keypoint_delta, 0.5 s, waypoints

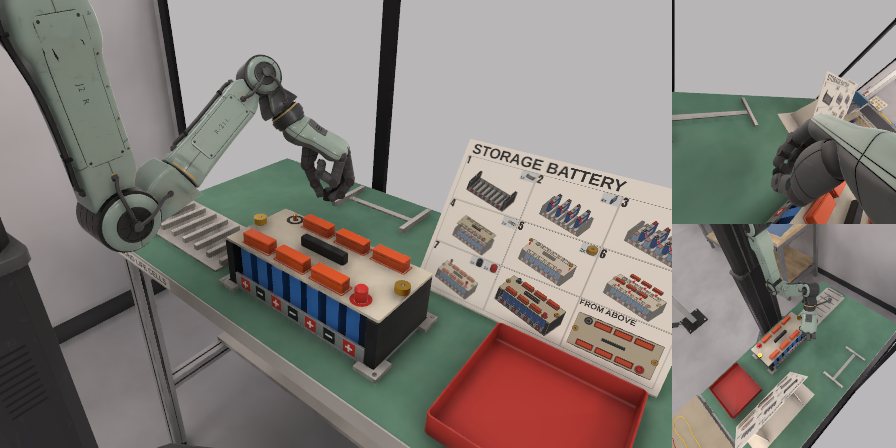R -13 412 865, 1 100 0, 99 -1 -12, 9, tips 22 43 148, 32 71 149, 7 71 149, -13 52 68. Base. Camera 1414, 1 49 87, 100 -2 0

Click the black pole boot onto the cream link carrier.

R469481469517500489494499517t500527489i497486494m500486494r500499500 B500500500
